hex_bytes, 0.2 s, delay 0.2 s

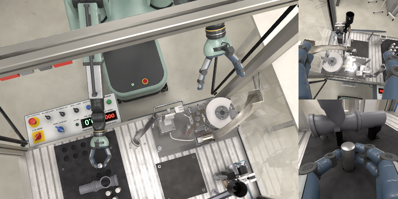R -224 1444 13, 4 29 -96, -100 -2 -5, 19, tips 0 -18 146, 12 18 146, -12 18 146. L 251 876 287, 23 66 -71, -94 -5 -35, 126, tips 0 75 145, 12 -74 147, -12 -74 147. Camera 2298, 2 97 24, 100 -2 0

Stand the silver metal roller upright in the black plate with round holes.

800800800800800800AFC800778803800887802800886802800800800800800800000800800800800800800800800800
